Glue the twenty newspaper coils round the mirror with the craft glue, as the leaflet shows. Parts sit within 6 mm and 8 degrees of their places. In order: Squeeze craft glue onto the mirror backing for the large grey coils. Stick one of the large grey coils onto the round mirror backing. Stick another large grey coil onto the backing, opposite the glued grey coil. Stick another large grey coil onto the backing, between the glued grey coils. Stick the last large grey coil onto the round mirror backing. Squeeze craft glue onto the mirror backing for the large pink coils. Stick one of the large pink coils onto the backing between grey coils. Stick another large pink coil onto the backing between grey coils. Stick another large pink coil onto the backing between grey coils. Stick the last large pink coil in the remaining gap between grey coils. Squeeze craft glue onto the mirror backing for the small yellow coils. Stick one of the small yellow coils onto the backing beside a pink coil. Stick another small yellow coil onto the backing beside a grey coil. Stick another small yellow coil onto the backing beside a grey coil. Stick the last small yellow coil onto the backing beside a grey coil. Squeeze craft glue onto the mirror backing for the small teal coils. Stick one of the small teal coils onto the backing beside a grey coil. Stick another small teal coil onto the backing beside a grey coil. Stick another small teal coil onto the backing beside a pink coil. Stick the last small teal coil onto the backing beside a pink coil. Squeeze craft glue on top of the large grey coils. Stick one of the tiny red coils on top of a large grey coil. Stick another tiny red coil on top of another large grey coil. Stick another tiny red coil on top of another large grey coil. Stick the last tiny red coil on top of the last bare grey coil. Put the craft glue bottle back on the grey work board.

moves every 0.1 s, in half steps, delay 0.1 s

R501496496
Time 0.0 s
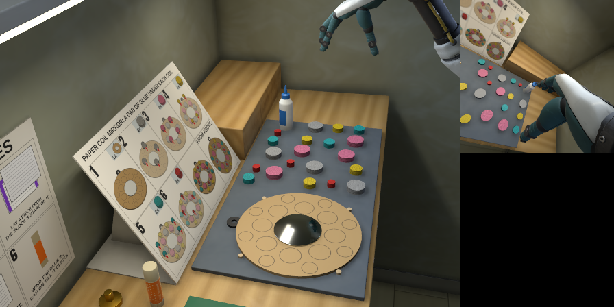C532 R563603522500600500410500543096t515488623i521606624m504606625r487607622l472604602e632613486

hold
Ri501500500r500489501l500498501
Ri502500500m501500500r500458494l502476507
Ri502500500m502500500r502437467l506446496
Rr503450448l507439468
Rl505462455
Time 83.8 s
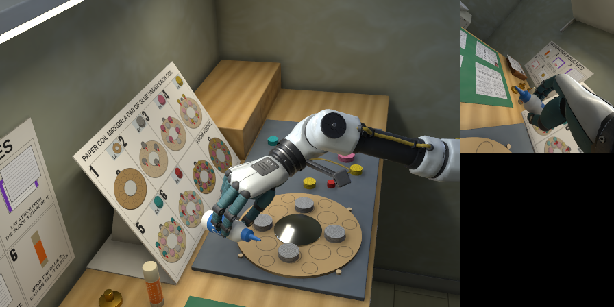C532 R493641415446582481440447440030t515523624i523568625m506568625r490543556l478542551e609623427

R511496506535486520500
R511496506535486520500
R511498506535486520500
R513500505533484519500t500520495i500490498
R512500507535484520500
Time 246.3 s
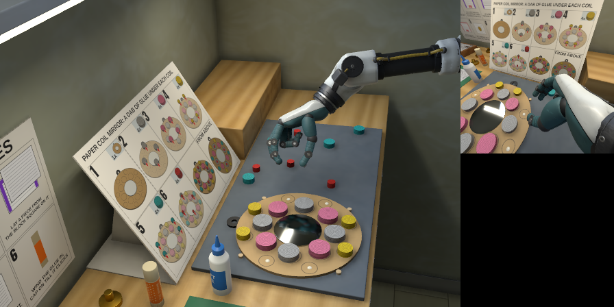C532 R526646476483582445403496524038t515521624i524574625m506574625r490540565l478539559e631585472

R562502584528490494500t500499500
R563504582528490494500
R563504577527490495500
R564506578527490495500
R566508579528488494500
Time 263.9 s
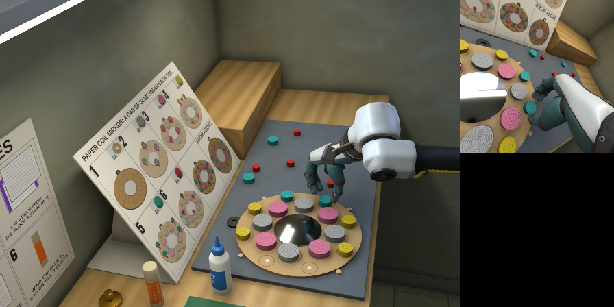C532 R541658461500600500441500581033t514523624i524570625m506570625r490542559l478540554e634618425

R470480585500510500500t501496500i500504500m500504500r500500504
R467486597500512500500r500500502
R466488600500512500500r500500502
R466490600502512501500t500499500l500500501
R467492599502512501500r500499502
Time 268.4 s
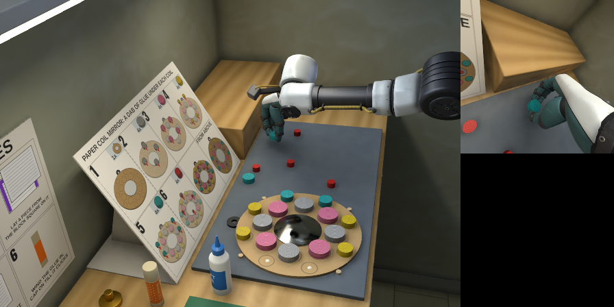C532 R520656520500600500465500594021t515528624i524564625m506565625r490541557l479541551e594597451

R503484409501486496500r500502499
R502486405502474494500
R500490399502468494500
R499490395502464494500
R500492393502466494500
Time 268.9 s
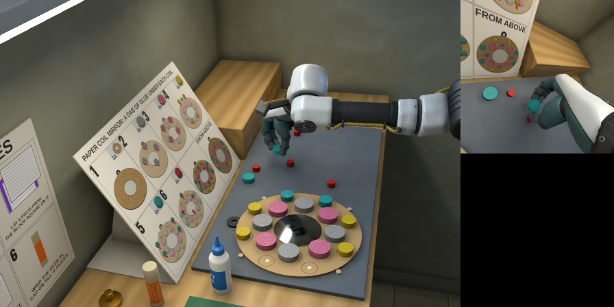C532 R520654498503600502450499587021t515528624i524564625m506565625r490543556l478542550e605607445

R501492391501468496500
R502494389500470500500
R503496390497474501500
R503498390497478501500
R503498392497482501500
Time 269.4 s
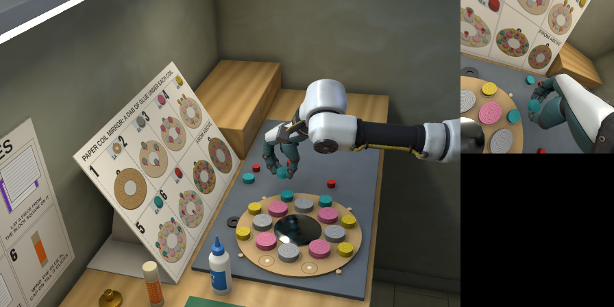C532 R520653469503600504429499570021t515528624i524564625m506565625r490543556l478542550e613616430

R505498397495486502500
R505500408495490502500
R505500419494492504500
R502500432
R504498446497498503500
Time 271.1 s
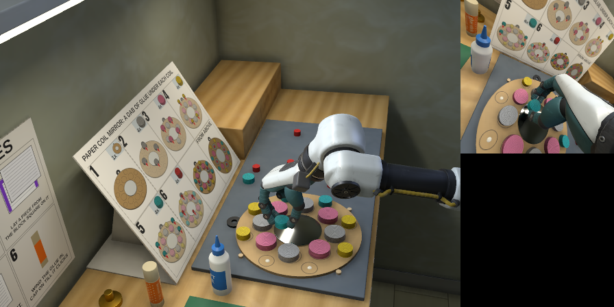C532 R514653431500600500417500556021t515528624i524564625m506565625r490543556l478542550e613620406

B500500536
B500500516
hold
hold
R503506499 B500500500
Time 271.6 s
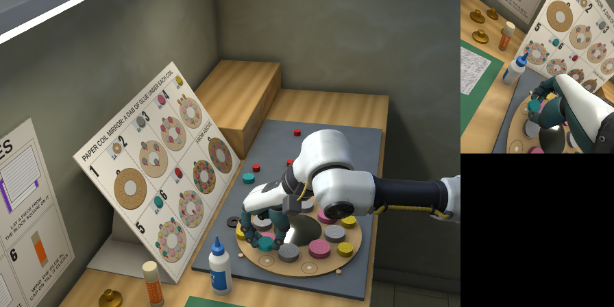C532 R507653419500600500411500546021t516528624i524564625m506565625r490543556l478542550e608620404

R501516498500502500500
R501522496
R501522496500504500500
R501520498
R501518498
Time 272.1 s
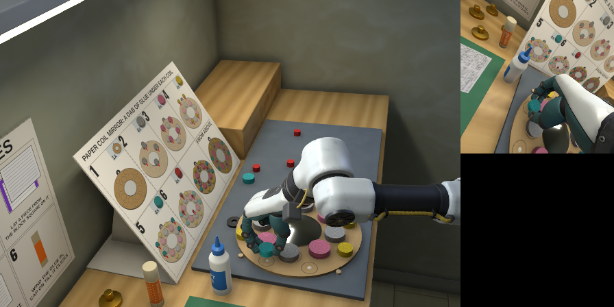C532 R507658418500600500412500548021t516528624i524564625m506565625r490543556l478542550e608620404

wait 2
R501498498
hold
Ri499494498
R501498498
R499502497
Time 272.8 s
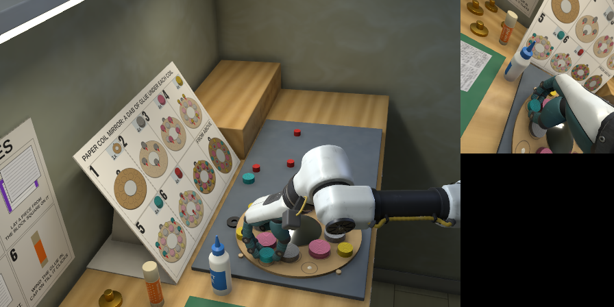C532 R507660418500600500412500548021t515528624i524563625m506564625r490543556l478542550e609620404

R499504497
R499504497
R499504497
R501504498
R501502498
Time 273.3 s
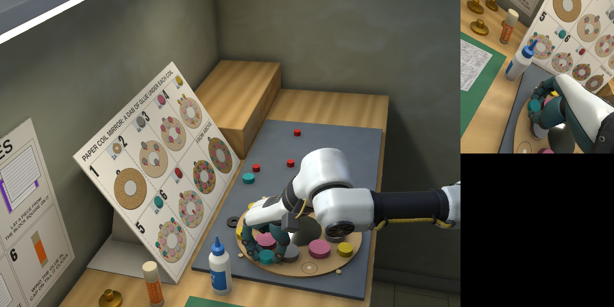C532 R507662418500600500412500548021t515528624i524563625m506564625r490543556l478542550e608620403

hold
hold
hold
R501498498
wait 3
Rt501508498i499496499m500496499
Rt500503500i500499500m500499500
Rt500499500i500501500m500501500
Rt500497500i500503500m500503500
Rt500496500i500504500m500504500
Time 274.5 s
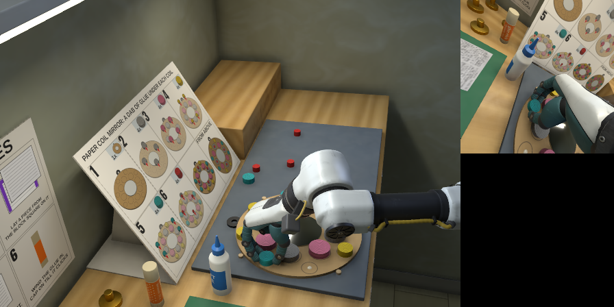C532 R507662418500600500412500548023t515527624i524564625m506565625r490543556l478542550e608620403

R501498498
Ri500503500m500503500r500499502l500499501
Ri500503500r500498506l501498505
R501496498r500499504l500498504
R501484498i499501500r500497504l500499506
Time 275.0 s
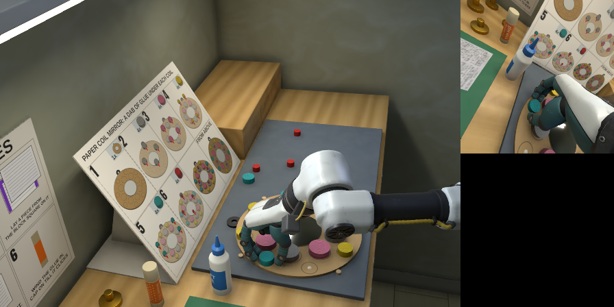C532 R507662418500600500412500548032t515523624i524569625m506570625r490542558l478541552e609620403

R501470503r500498504l500499504
R500462517l501499504
R497464537500496500500l500500502
R493470564500492500500r500500502l500500501
R491478584500488500500t500496500i500505500m500505500
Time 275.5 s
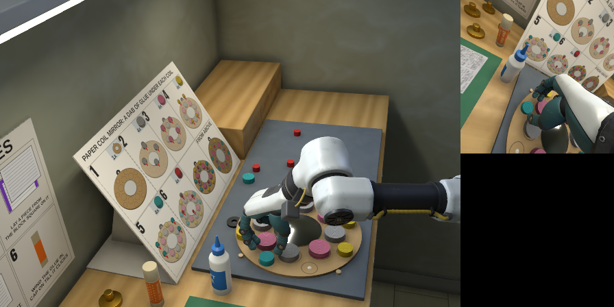C532 R507656423500600500412500547033t515523624i523570625m506570625r490540564l478539559e607620411

R493486598500488500500r500501501
R492490604502486501500r500501501
R491492608502486501500
R488494609500484500500
R488494609500486500500
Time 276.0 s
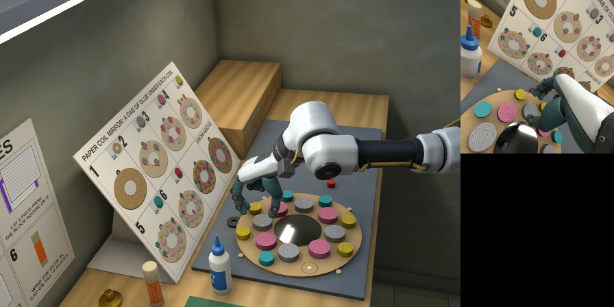C532 R504654448500600500407500537041t515519624i523575625m507575625r490540566l478539559e607612440

R488496611500486500500
R488500609500486500500
R492506606500486500500
R493510598501486503500
R495516586501488503500
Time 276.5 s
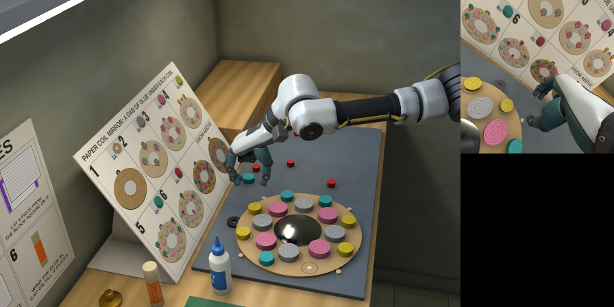C532 R502654472501600499403501526041t515519624i523575625m507575625r490540566l478539559e605601456

R495522564
R497528542
R499528519
R500526504
R501514496
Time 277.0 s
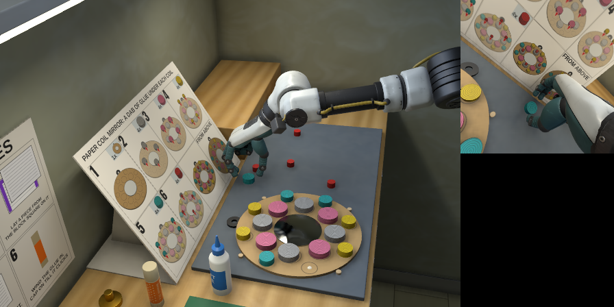C532 R501661487500600500402500521041t515519624i523575625m507575625r490540566l478539559e600598458

R501504496
R501496498500498500500
Rt500506500i500495500m500495500
R501496498
Ri500495500m500495500
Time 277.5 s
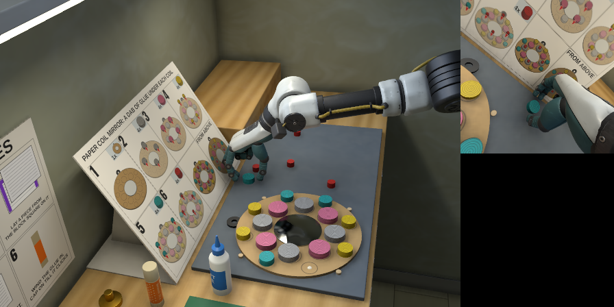C532 R501663487500600499402500520036t515522624i523573625m506573625r490540566l478539559e599598457

Rt500504500i500495500m500495500
Rt500504500i500495500m500495500
Rt500504500i500495500m500495500
Rt500504500i500495500m500495500
Rt500501500i500499500m500499500
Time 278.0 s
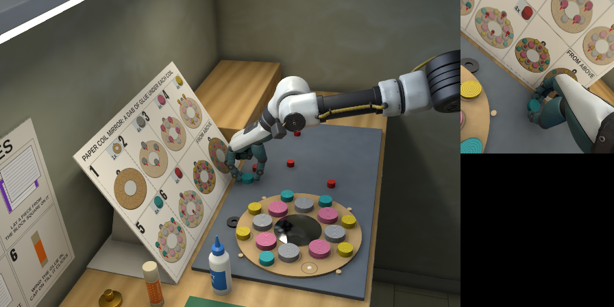C532 R501663486500600500402500520024t515527625i524566626m506566626r490540566l478539559e599598457

Rt500505499i500498500m500498499r500500499
Rt501510497i499497499m500497498r500500497l501501498
Rt501512496i499495498m500495497
Rt501511497r500500497l501501497
Rt501511497i499493498m499493498r500500497
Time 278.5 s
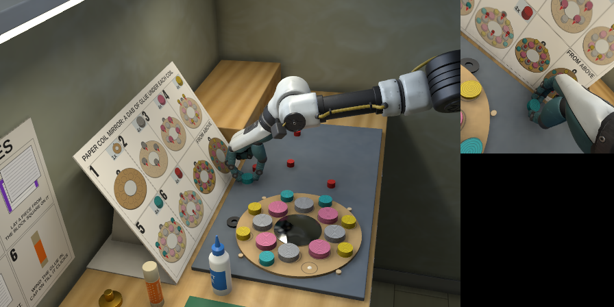C532 R501663486500600500402500520022t515529624i523565625m507565625r490540563l479540557e599598457

Rm499494499r500500497l500500498
Rr500500497l500500498
hold
Rr500501497l500501498
hold
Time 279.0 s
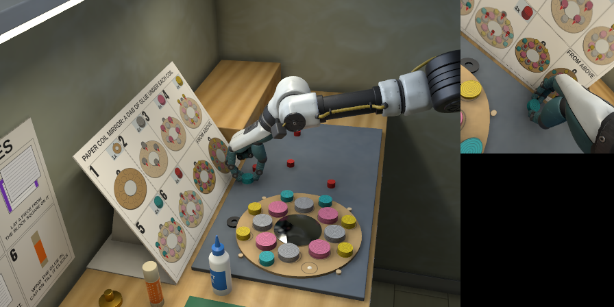C532 R501663486500600500402500520021t515529624i523565625m506564625r490541559l479540554e599598457

R501490498
R501476498t500512498r499501498l500501498
R503466493
R509462478500498500500
R516466457500494500500
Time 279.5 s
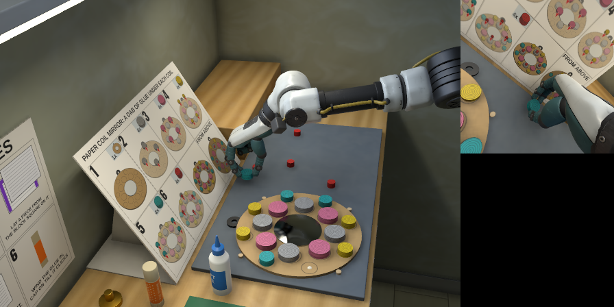C532 R501659486500600500402500520021t515529625i523565625m506564625r490542556l478542551e601597459

R522470438500488500500
R526478420500484500500
R533482408500480500500
R539486397500478500500
R542490390501478498500
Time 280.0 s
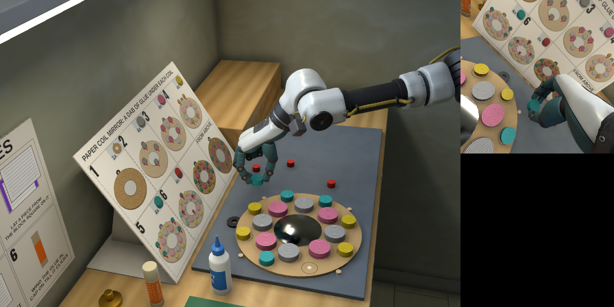C532 R507654469499600500400499508021t515529625i523565625m506564625r490542556l478542551e610596462

R541492387499478497500
R538494388498476499500
R538496388498476499500
R536500389500478500500
R535502391500478500500
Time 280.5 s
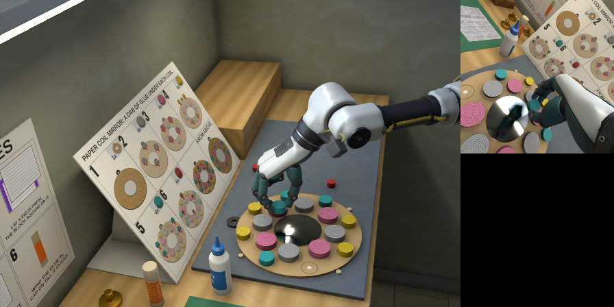C532 R517653439500600500401500487021t515529625i523565625m506564625r490542556l478542551e621605452

R535504396500478500500
R535506402498480499500
R531506413498482499500
R526510426498486499500
R518514441501492498500
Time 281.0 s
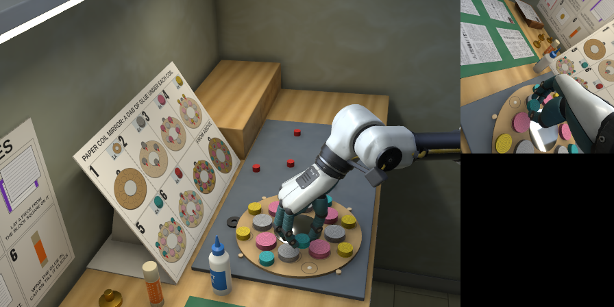C532 R525654419499600500404499473021t515529625i523565625m506564625r490542556l478542551e626614435

R511518459501496498500
R505520481
R501516496
R500510500
hold
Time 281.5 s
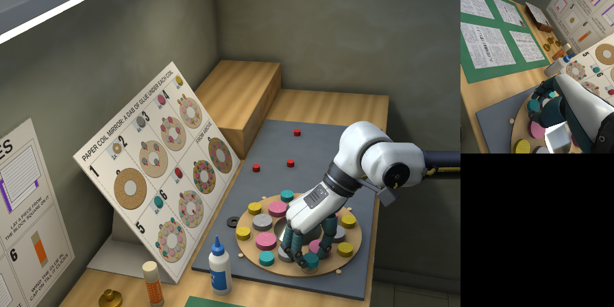C532 R527659413500600500405500470021t515529625i523565625m506564625r490542556l478542551e628618424

hold
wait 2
R499502497
R498506495
R498508495
R497506497
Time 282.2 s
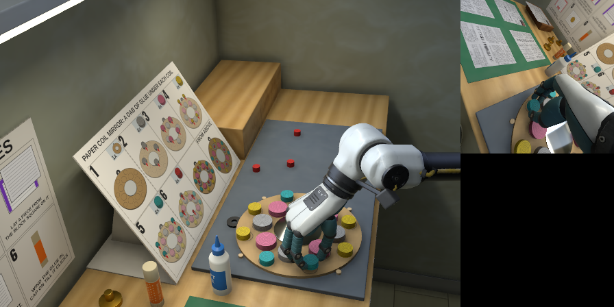C532 R527660412500600500405500470021t515529625i523565625m506564625r490542556l478542551e628618423

R498504499
R498504499
hold
hold
hold
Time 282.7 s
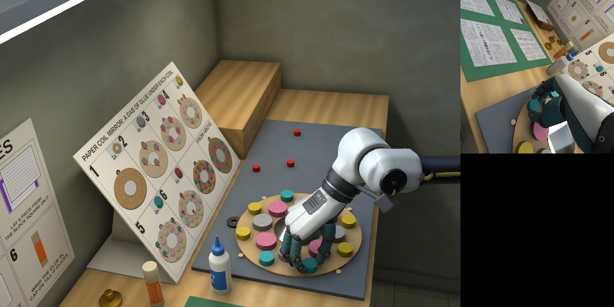C532 R526661412500600500405500470021t515529625i523565625m506564625r490542556l478542551e628618422

hold
hold
R501500498
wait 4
Rt500506498i500497499m500497499
Rt500499500i500499500m500499500
Rt500498500i500502500m500502500
Rt500496500i500504500m500504500
Rt500494500i500506500m500506500r500499502l500499501
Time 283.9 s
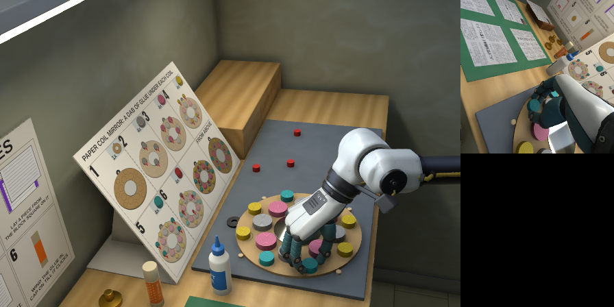C532 R527662412500600500405500470024t515527625i524566625m506565626r490542556l478542551e628618422

Rt500496500l501498505
Ri500501500r500499506l500499503
Rr500499504l501498503
R499492497t501501500l501498503
R501482498m501499500r500500502
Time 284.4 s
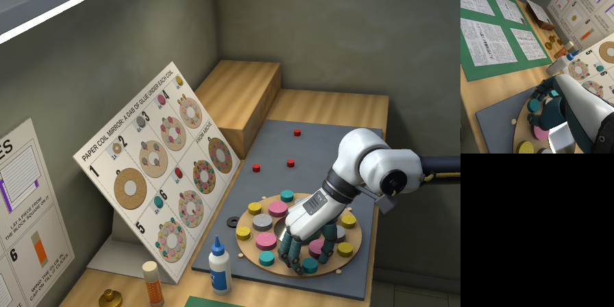C532 R527662412500600500405500470034t514522625i524571625m506571626r490540561l478540555e628618422

R500470500497500501500r500500502l500500502
R497462503492500499500r500500502
R487462506481500499500r500500502l500500501
R475462510471500498500r500500502l500500501
R465468512463502497500t500489500i500511500m500511500l500500501
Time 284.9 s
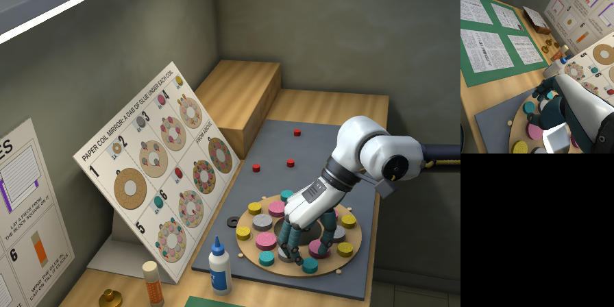C532 R525655413500600492405498470032t515523625i524570625m507570626r490540565l479539558e626615434

R459472517458504497500t500483500i500517500m500518500
R458476516458506499500i500515500
R456480515458508497500
R456484513458510497500
R456486513458514497500
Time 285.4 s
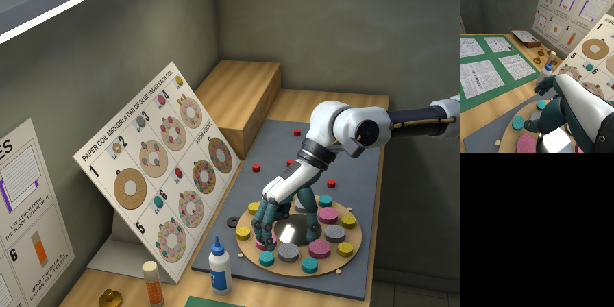C532 R517649415502593462404492475065t515507625i524587625m507588626r490540566l479539559e619607450

R456490513460516498500
R455492511462516498500
R456494509462518498500
R457496507463520497500
R459500506463520497500
